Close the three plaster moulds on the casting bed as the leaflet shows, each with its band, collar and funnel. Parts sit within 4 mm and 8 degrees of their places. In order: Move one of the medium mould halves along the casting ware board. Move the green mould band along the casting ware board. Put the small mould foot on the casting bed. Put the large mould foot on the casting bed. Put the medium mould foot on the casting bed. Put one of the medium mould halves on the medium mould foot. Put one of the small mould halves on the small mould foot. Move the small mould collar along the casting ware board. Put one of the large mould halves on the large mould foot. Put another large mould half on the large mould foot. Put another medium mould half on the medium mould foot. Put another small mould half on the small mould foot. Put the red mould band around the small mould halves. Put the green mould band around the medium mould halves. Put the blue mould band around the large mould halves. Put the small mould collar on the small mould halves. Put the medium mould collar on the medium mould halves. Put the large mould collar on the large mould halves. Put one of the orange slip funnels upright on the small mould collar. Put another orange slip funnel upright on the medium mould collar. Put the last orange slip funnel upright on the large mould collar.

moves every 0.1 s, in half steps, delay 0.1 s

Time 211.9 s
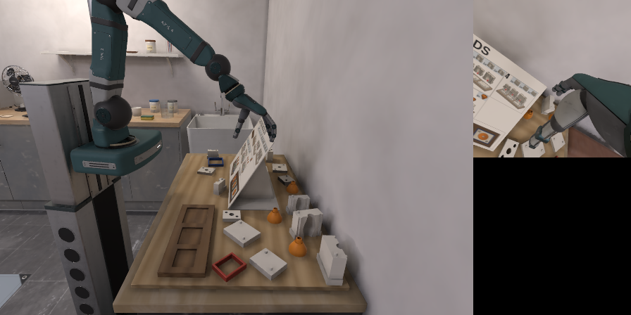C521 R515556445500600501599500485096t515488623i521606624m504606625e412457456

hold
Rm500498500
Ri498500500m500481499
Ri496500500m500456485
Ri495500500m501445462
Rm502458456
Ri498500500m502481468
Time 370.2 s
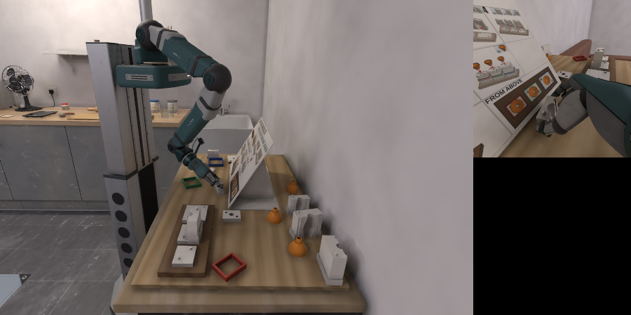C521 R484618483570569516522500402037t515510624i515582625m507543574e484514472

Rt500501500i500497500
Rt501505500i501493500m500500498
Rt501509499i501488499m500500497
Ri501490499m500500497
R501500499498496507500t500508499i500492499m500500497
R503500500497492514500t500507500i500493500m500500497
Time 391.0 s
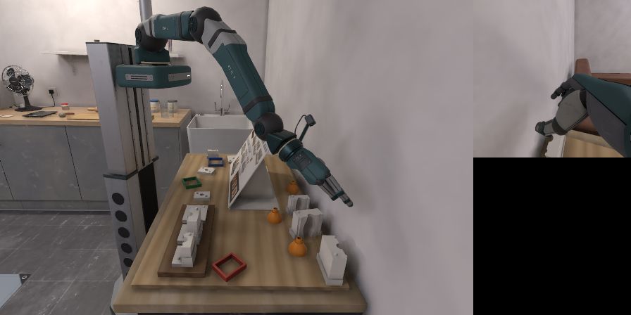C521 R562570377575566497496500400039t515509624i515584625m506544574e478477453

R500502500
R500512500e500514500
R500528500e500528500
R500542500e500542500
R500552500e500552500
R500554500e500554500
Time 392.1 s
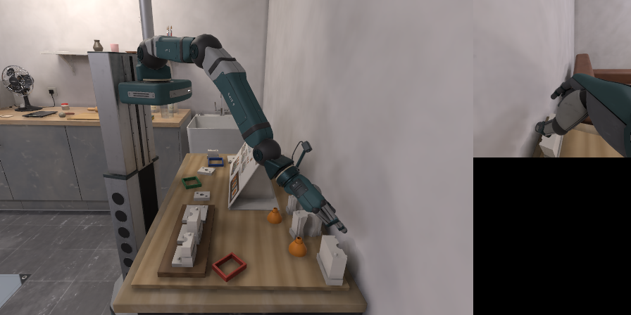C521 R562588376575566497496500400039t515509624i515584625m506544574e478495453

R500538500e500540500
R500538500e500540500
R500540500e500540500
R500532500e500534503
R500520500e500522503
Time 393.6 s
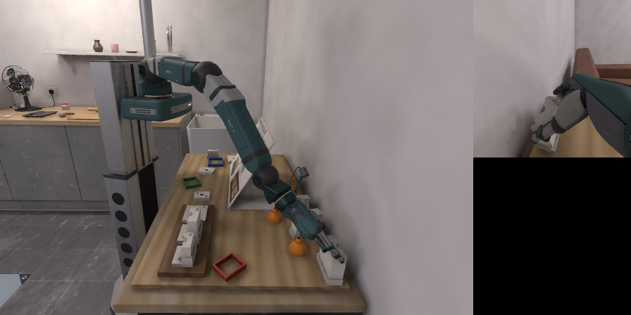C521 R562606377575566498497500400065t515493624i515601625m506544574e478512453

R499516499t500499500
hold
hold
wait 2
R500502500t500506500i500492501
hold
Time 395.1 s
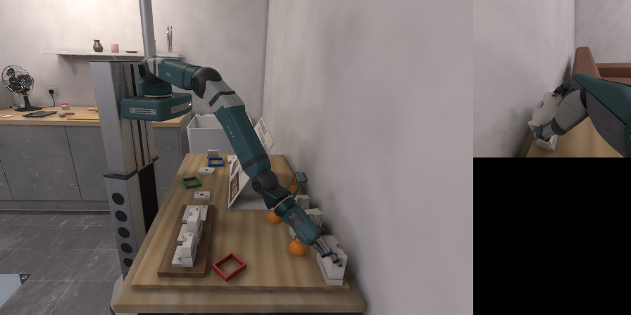C521 R562610376576566497496500400055t515499624i515594625m506544572e477517453

R500500500500500503500m500500497
R500500500500496508500t501509501i501491501m500500497
R501500499500492514500t500507501i500493501m500500497
R503498500500488523500m500500497
R504496499499484528500t499506501i500494501m500500497
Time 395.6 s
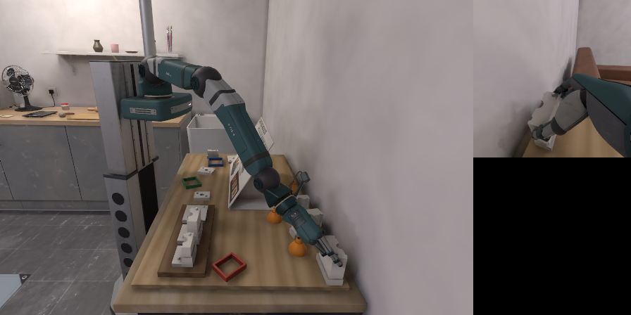C521 R562610376570571500500500400055t516499624i515594625m506544568e477516453

R504496499498482530500
R506498500497480531500i501495501
R506498500497478531500t500505500m500500501
R506498500497478528500
R506498500495480521500t499504500
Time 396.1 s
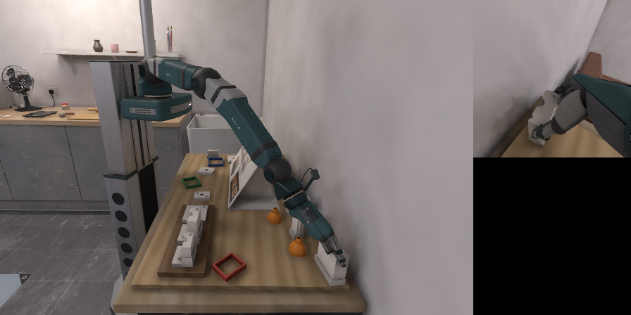C521 R562609376548587509518500402055t516499625i515595626m506544566e478517453

R504498501495482518500m500500501
R504498501497486514500
R503498500497488511500m500500501
R503500500498492507500
R503500500499494504500
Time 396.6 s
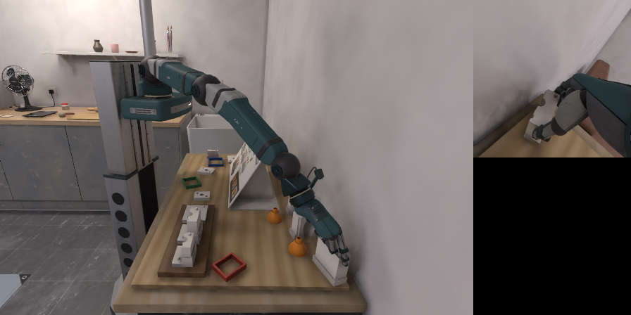C521 R562609376534593511531500405055t515499624i515594626m506544567e478522454

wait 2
R500500500t501506501i500493501m500500501
Rt501513501i500486501
Rt501522501i501478500m500500499
Rt501524501i501477500m500500497
Rt501523500
Rm500500497
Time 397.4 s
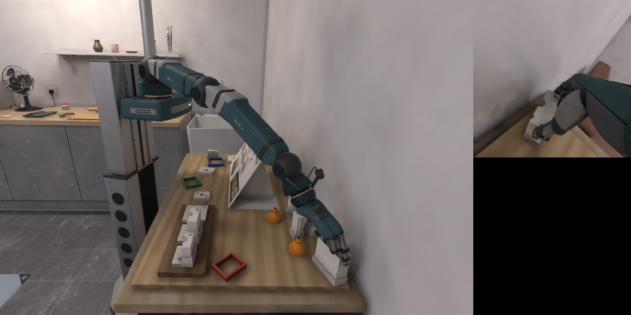C521 R562609376532594511533500406053t515500625i515593626m506544567e477524454

R500496500m500501498
R500492500m500501498
R500486500
R500480500
hold
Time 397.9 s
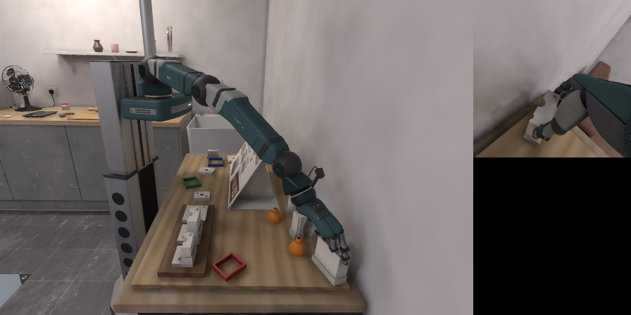C521 R562608376532594511533500406054t515500625i515593626m506545563e478522454

R499492501
hold
hold
hold
R499490499
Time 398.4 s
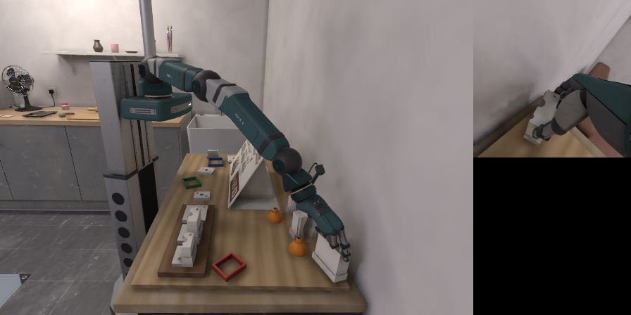C521 R562606376532594511533500406054t515500625i515593626m506545563e478519454

R500476500e500478500
R500460500e500462500
R500448500e501450501
R497446500e501446499
R500446500e500444500
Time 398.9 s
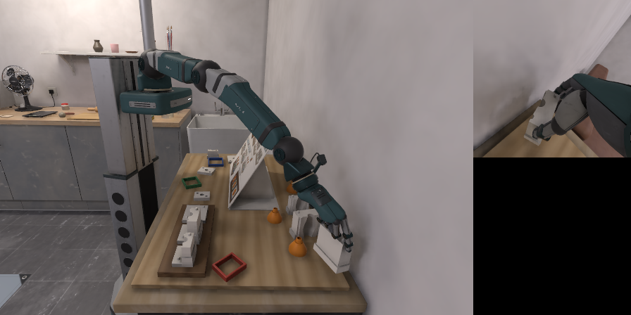C521 R562597376533594511533500406054t515500625i515593626m506545563e478512454

R500456500e501456501
R500464500e501466501
R500466500e499466501
R500464500e500464503
R499462501e500462500
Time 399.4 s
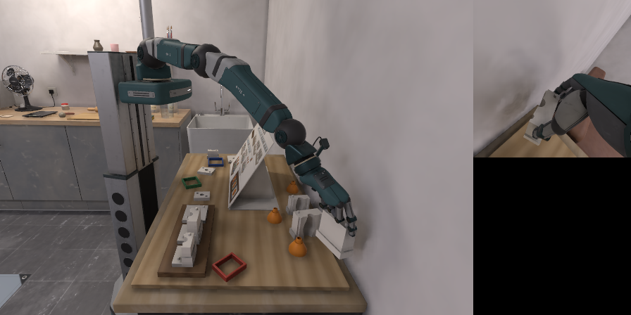C521 R562587376532594511533500406054t515500625i515593626m506545563e478500454

R499462501e500464500
R500470500e499476501
hold
hold
hold
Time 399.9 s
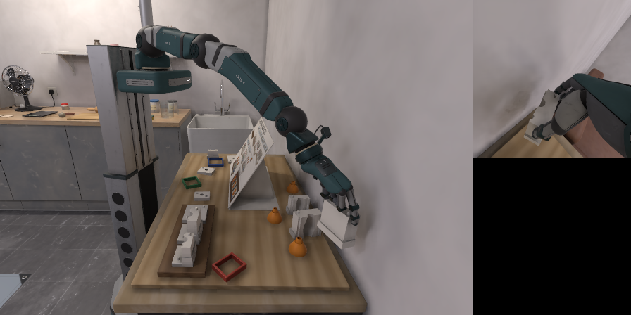C521 R562581376532594511533500406054t515500625i515593626m506545563e478493454

hold
hold
R486488508500500500500
R471482516500502500500
R451484527
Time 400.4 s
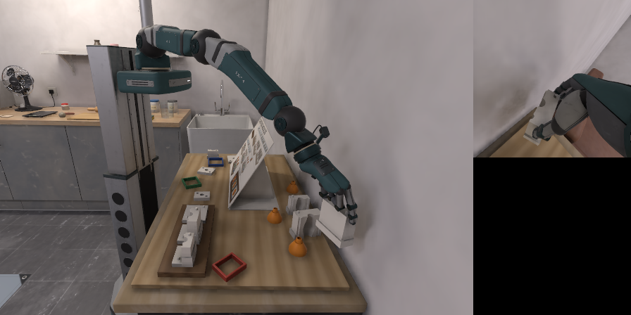C521 R561580377532594511533500405054t515500625i515593626m506545563e478490454

R434494538500502500500
R418498548500504500500
R410498551501504501500
R404498553501506501500
R404500553501506501500
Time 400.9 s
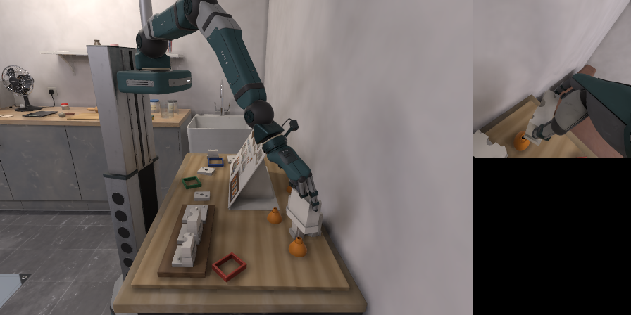C521 R541578388533594509529499404054t515500625i515593626m506545563e475466453

R406502555501506501500
R406500555501506501500
R404500553501506501500
R404500553501508501500
R404502553501508501500
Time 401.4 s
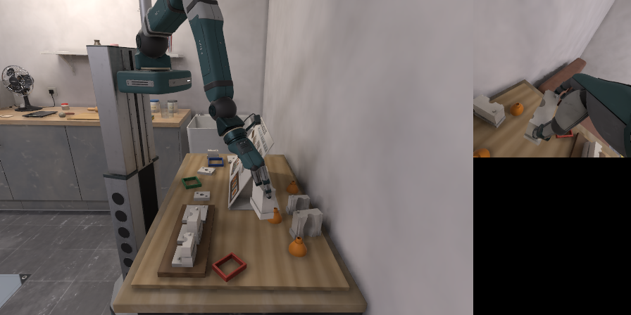C521 R516578402534594507523499403054t515500625i515593626m506545563e468451454

R404502553501508501500
R406502552501510501500
R406500552501510501500
R404502553501512501500
R406502552501512501500
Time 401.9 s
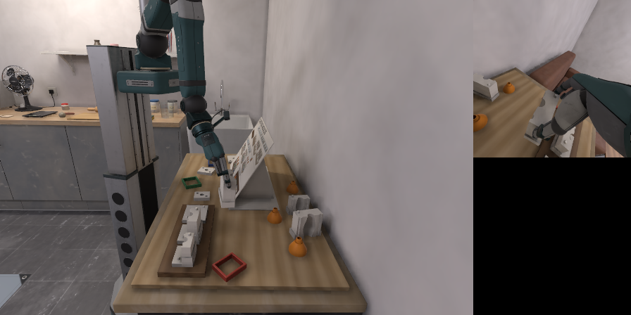C521 R491579417534594504515499401054t515500624i515593626m506545563e460444452

R414502549501512501500
R423502544501512501500t502523500
R436512534500510500500
R447524529500508500500
R457544525501508501500
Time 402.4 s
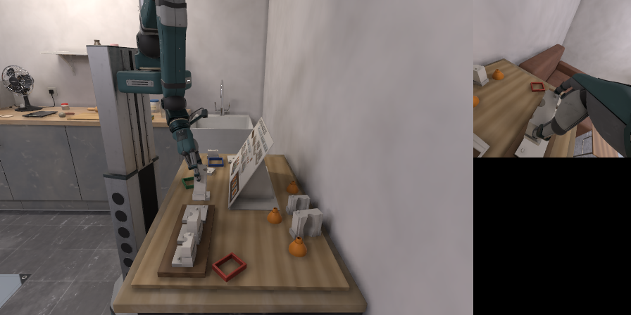C521 R471581428534594501504500400054t516500625i515593626m506545563e453444448

R461558521501508501500
R467560518500506500500
R473552515500506500500
R483542508
R490532504
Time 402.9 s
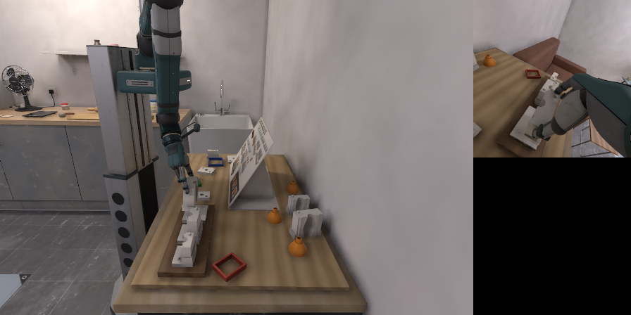C521 R463595433534594500498500400054t516500625i515593626m506545563e452460440

R496520501
R499512501
R499506501
hold
hold
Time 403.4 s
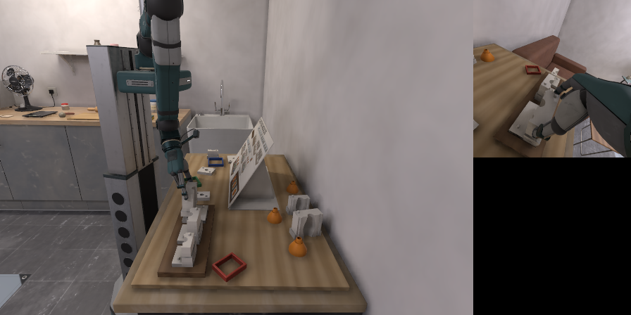C521 R462599433533594500498500400054t516500625i515593626m506545563e452466438

hold
R501502499499498501500
R503506500
R503508500499498501500
R501510501
R499510501
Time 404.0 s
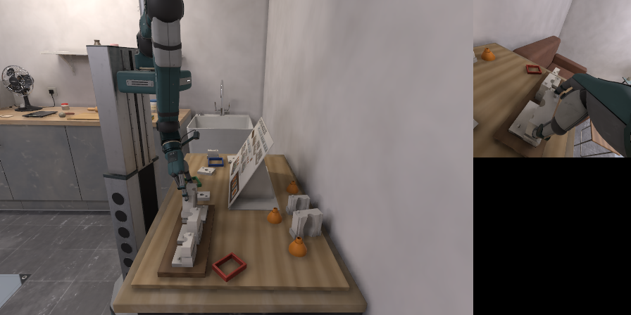C521 R462600433533594499499499400054t516500625i515593626m506545563e452468438

R496508501
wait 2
R500500500
hold
Rt501517501i501483501
Rt500506501i500494501
Rt500499500i500501500
Rt500497500i500503500
R500502500t500495500i500505500
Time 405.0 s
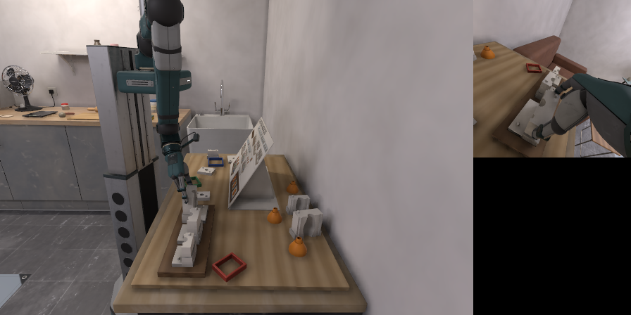C521 R462602433533595499499499400056t516498625i515595626m506545563e452470438

hold
Rm500499503
Rm500499507
R500496500i500501500m500498507
R500484500m500500506
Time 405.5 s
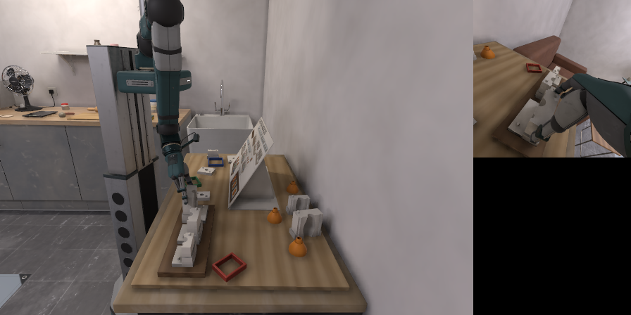C521 R462602433533595499499499400062t516494625i515599626m506544568e452470438

R500470500m500500504
R503460500m500501503
R509458497t499500500m500500502
R526470495500496497500
R544484491500492497500m500500501
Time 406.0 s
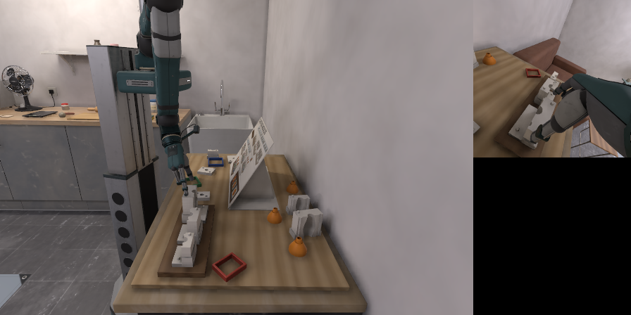C521 R463594433533594499500499400063t515494625i515600626m506543573e452462440

R567496486500490494500
R584502480500488494500
R597504479500488492500
R604504478500488492500
R605506476500488492500
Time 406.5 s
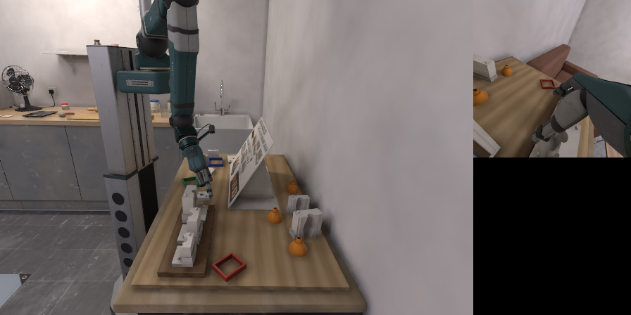C521 R483594428538592503510499400063t515494625i515600626m506544574e461459445

R607506475500490492500
R606504478500490492500
R606504478502492493500
R605506476503494492500
R605506476502494490500
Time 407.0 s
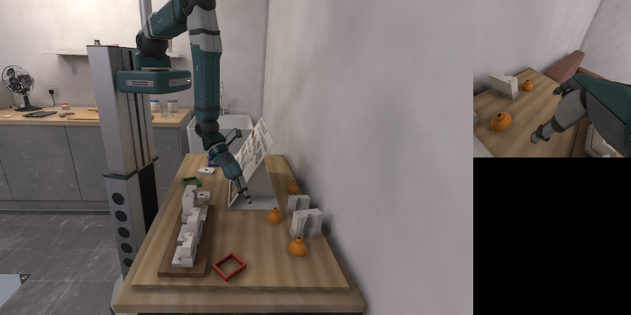C521 R511595422544590507518499402063t515494625i515600626m506544574e472462452

R605506476502494490500
R604504475503496492500
R595506478502496493500
R587506480502498493500
R572508483502498493500
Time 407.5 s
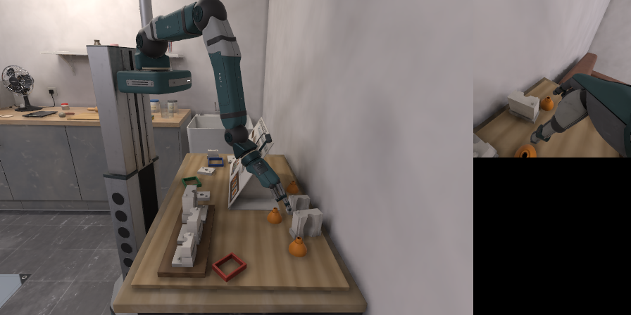C521 R538597416550586511522500403063t515494625i515600626m506544574e480469457

R558508486
R543510489501500496500
R530510493
R516512496500500497500
R507508496
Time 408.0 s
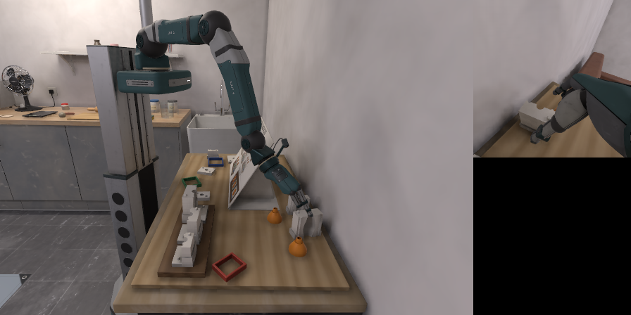C521 R551599413553584513523501403063t515494625i515600626m506544574e484478459

R503506497
hold
hold
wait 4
R497500500
hold
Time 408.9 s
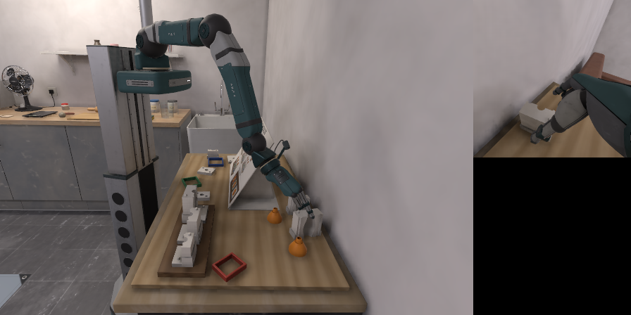C521 R552600412553584512523500403063t515494625i515600626m506544574e484480460

hold
hold
R500514500t500511500i500491500
R499530501
R499532501499498501500t500510499i500491499
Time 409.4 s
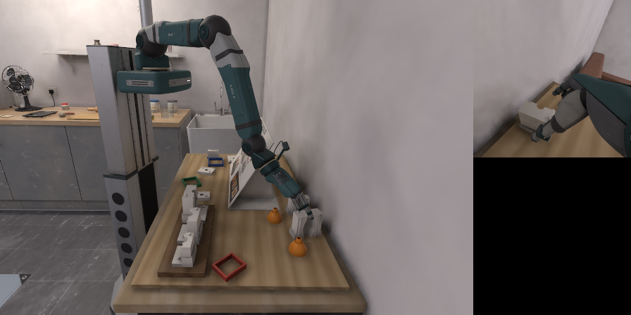C521 R551602412553584512523500403054t515499625i515594626m506544574e484481459

R499526501t500509499i500492499
R499518501500500500500t500511500i500489500
R500514500t500503500i500498500
Rt501509500i501492500m500500499
Rt500503500i500496500m500500501
